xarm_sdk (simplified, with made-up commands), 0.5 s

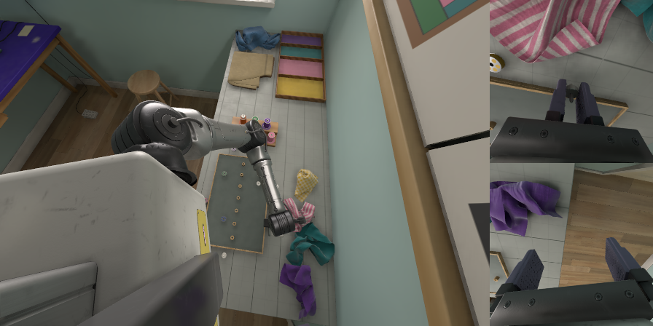R 293 -322 149, 0 0 -100, 0 -100 0, 94. L 294 44 42, 0 0 -100, -26 -97 0, 18. Head 79 69. Camera 171 55 815, 7 35 -93, 98 -20 0
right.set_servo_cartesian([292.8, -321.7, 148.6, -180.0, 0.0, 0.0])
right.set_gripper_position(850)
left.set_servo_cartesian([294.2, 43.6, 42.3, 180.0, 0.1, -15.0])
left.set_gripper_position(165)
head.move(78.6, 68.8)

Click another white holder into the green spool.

right.set_servo_cartesian([292.9, -321.4, 148.6, -180.0, 0.0, 0.0])
left.set_servo_cartesian([295.1, 64.0, 72.0, 180.0, 0.0, -15.1])
left.set_gripper_position(74)
